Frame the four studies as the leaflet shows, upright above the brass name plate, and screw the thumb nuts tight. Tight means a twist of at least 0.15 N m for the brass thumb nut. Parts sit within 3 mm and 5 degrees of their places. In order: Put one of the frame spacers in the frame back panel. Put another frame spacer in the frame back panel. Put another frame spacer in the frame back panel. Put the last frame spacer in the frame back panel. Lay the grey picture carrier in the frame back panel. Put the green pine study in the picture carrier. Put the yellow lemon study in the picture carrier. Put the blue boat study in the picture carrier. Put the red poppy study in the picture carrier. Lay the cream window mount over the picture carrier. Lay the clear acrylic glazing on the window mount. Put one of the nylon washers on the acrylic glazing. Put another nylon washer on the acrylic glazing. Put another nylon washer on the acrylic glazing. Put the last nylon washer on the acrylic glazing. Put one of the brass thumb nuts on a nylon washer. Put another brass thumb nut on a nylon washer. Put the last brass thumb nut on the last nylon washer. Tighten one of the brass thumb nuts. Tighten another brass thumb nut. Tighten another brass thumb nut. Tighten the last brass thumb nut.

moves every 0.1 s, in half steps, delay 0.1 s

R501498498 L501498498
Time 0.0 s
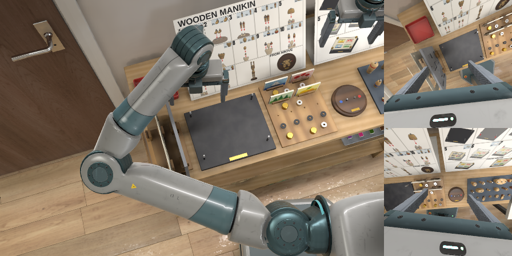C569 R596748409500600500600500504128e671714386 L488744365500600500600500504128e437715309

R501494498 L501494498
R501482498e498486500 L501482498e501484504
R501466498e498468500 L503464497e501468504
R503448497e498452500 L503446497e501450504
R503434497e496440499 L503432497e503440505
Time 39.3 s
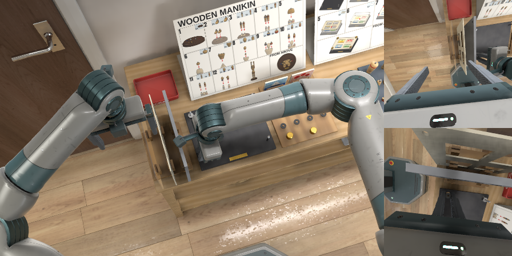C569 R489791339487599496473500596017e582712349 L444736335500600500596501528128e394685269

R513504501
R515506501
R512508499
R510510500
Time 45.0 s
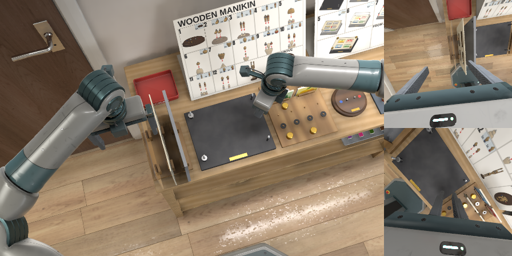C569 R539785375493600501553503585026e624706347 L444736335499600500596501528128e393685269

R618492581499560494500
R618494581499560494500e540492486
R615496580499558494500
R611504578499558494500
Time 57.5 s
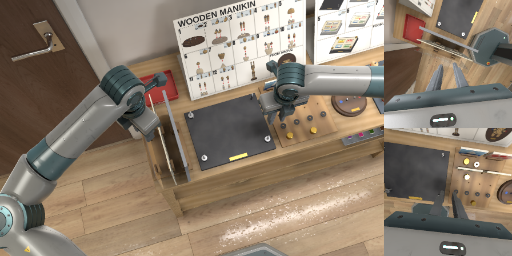C569 R550787368500600499597500525025e630706345 L454742340500600500567500426032e399689277

R558484624502508501500 L528512512502592500500
R557496618 L528516512500590500500
R553510611502508500500 L528516512500590500500
R544524588 L528516514500590500500
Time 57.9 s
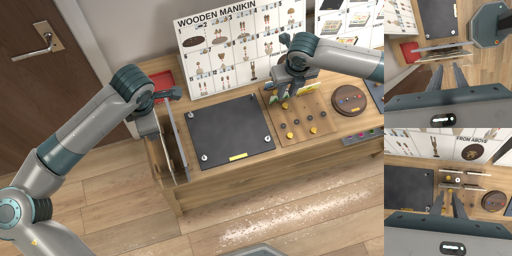C569 R559785390499600499598501521025e631704345 L459745343500600500517500401032e402692282

R529534561 L528514514502590500500
R516528533504502499500 L529514512502590500500
L529512512502592500500e522510524
L529514512500592500500e524508525
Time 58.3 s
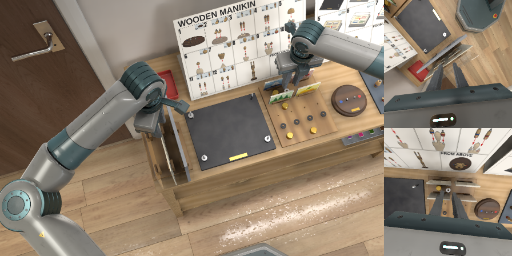C569 R563790398500600499598500520025e629707345 L463747345500600500473500404032e404694284

L528514512500592500500
L528516514500590500500
L528516514502590500500
L526514512502584500500
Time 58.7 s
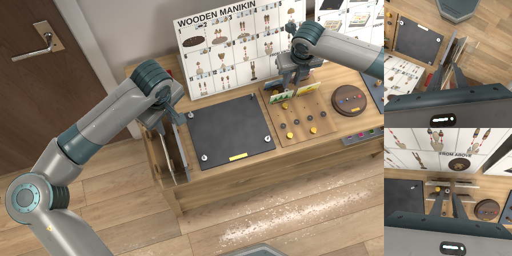C569 R563790398500600500598500519025e629707345 L468750348500600499425500434032e409696289

L523512511502578500500
L520508508500564500500
L515506505500548500500
L509504502500528500500
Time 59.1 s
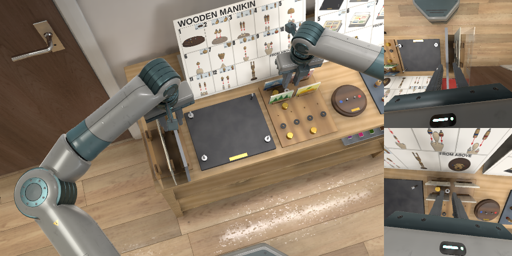C569 R563790398500600500598500519025e629707345 L471752350500600499407500464032e411698291

hold
hold
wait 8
R497496497
hold
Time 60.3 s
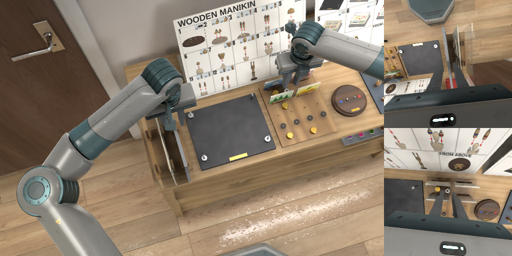C569 R563790398500600500598500519025e629707345 L472752350500600499404500472032e412698292

hold
hold
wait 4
R501516498
R501536498498500500500
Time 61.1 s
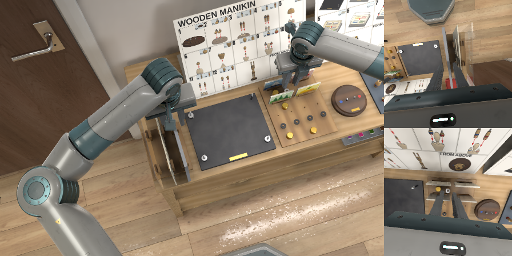C569 R563790398500600500598500519025e629707345 L472752350500600499404500472032e412698292

R501556498
R500562500
R500558498
R500544498
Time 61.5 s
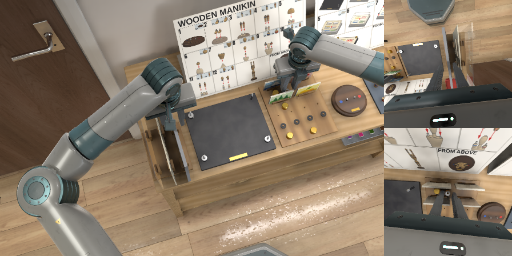C569 R563800398500600499598500519025e627713345 L472752350500600499404500472032e412698292

R499528496
hold
hold
hold
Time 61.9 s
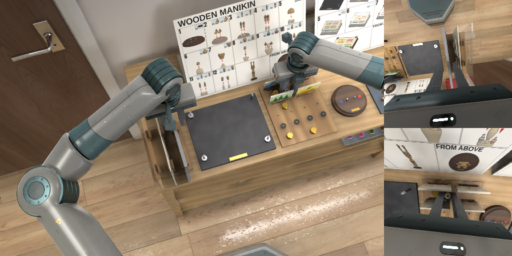C569 R563804398500600499598500519025e627715345 L472752350500600499404500472032e412698292

hold
R500498498500500500474
hold
hold
hold
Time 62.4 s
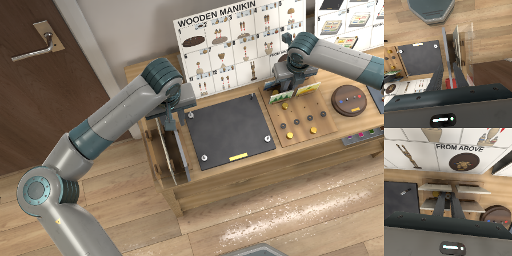C569 R563804398500600499598500519016e627715345 L472752350500600499404500472032e412698292

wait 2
R500476498
R500452498
R500422498
R497406497e501450504
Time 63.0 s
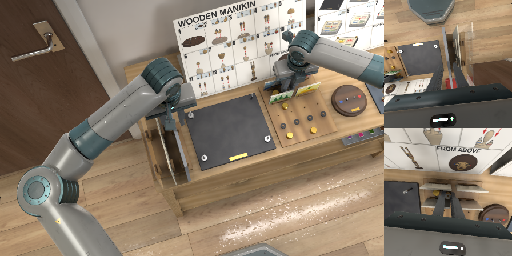C569 R563800398500600499598500519016e627714345 L472752350500600499404500472032e412698292

R474408496
R447424492
R411456488
R388484487
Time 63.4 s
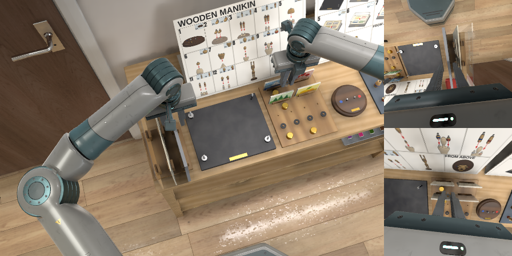C569 R558787398500600499598500519016e626706346 L472752350500600499404500472032e412698292

R379506485
R383518485e395514517
R402524486 Le502494501
R427526488502500501500
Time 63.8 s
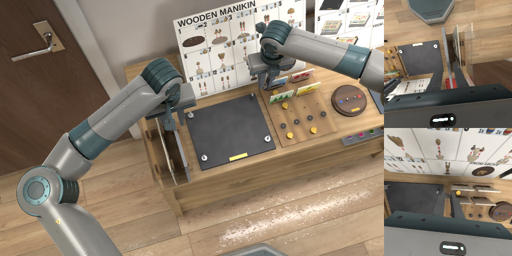C569 R540788396500600499598500519016e612707349 L472752350500600499404500472032e412698292

R459520493
hold
hold
hold
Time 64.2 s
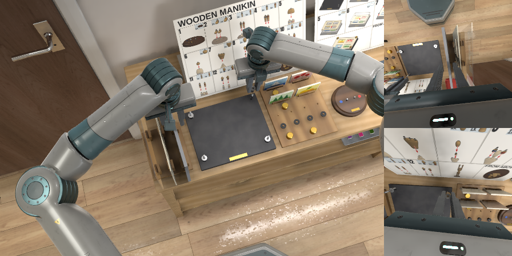C569 R533791395500600500598500519016e604709350 L472752350500600499404500472032e412697291

R500498498
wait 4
R501498496
R500500492
R501502487
R503504485
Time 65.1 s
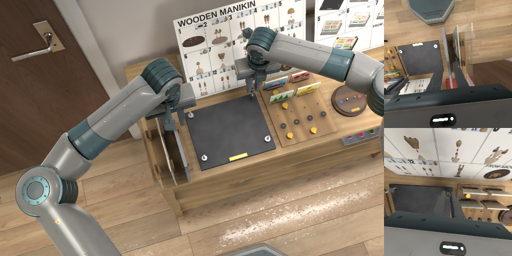C569 R532791395500600500598500519016e604709350 L472752350500600499404500472032e412697291

R503506485
R502510489
R501512494
R501514496
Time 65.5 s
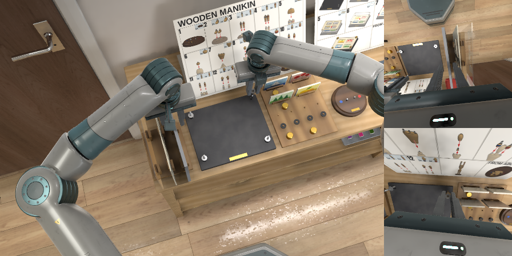C569 R533792393500600500598500519016e605709349 L472752350500600499404500472032e412697291

R501514496
R501514496
R500512498
R500508500
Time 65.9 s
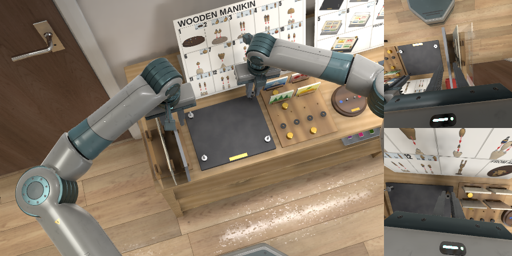C569 R533795392500600500598500519016e605711349 L472752350500600499404500472032e412697291

R500504500
hold
R500500498
R501500496
